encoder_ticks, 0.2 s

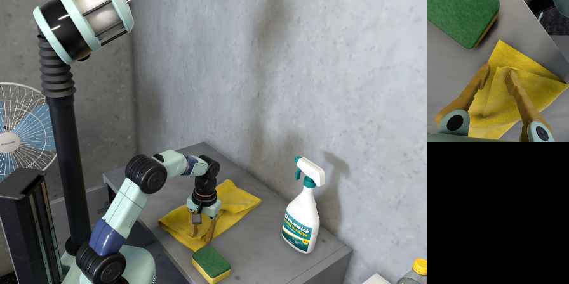R joints -54 29 88 0 66 -17, 247 253 21, -2 -4 -100, -95 32 1, 31. Torso joints 672. Camera 365 -579 797, -10 87 -49, 99 15 5
1435,2375,3051,2043,2795,1855,31,672

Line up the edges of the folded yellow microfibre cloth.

1428,2373,3054,2043,2793,1862,22,672
